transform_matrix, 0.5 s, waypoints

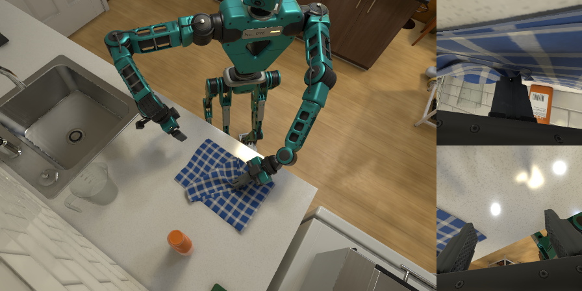R 340 -372 70, -12 32 -94, -95 -31 1, 92. L 586 -185 23, 13 -82 -56, 99 16 -1, 2. Camera 865 -345 933, -44 12 -89, 19 98 4
right matrix: 0.292 -0.950 -0.115 0.340 -0.894 -0.313 0.320 -0.372 -0.340 0.009 -0.940 0.070; gripper: 0.092
left matrix: -0.099 0.987 0.128 0.586 0.547 0.161 -0.822 -0.185 -0.831 -0.011 -0.555 0.023; gripper: 0.002

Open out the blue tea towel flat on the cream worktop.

right matrix: 0.319 -0.938 -0.133 0.342 -0.880 -0.345 0.325 -0.366 -0.351 0.013 -0.936 0.070; gripper: 0.052
left matrix: -0.159 0.960 0.229 0.582 0.524 0.278 -0.805 -0.183 -0.837 -0.008 -0.547 0.032; gripper: 0.005
